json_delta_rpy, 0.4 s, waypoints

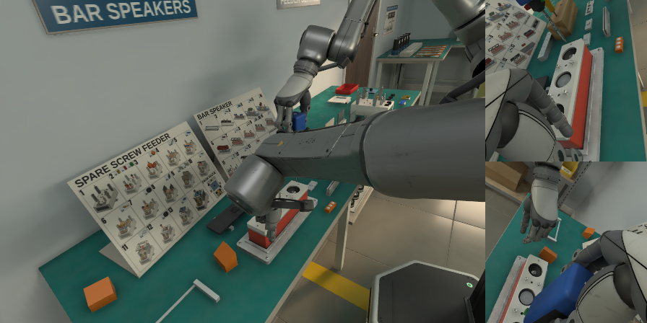R 548 135 280, -1 0 -100, 41 91 -1, 36, tips 14 25 134, 26 76 136, 7 77 135, -11 47 60. L 535 366 123, 0 0 -100, -33 95 0, 7, tips 16 -34 135, 17 -67 135, 7 -47 80, -11 -43 71. Base. Camera 354 772 565, 44 -75 -49, -89 -45 -11

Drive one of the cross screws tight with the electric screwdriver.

{"right": {"position": {"x": 2.7, "y": 42.8, "z": -6.7}, "rotation": {"roll": 0.3, "pitch": -0.3, "yaw": -1.3}, "grip": 0.21, "thumb": {"thumb_x": 4.0, "thumb_y": 39.1, "thumb_z": -15.2}, "index": {"index_x": -2.6, "index_y": -21.6, "index_z": -6.9}, "middle": {"middle_x": -1.4, "middle_y": -19.8, "middle_z": -8.2}, "ring": {"ring_x": 0.0, "ring_y": 0.1, "ring_z": 0.0}}, "left": {"position": {"x": -0.6, "y": 0.5, "z": 0.4}, "rotation": {"roll": -0.3, "pitch": 0.0, "yaw": -0.6}, "thumb": {"thumb_x": -0.1, "thumb_y": -0.9, "thumb_z": -0.7}, "index": {"index_x": -0.1, "index_y": 0.7, "index_z": 0.6}, "middle": {"middle_x": 0.0, "middle_y": 0.5, "middle_z": -0.3}, "ring": {"ring_x": 0.0, "ring_y": 0.2, "ring_z": -0.2}}, "base": {"forward": -0.3, "left": 0.3, "turn_left": 0.0}}
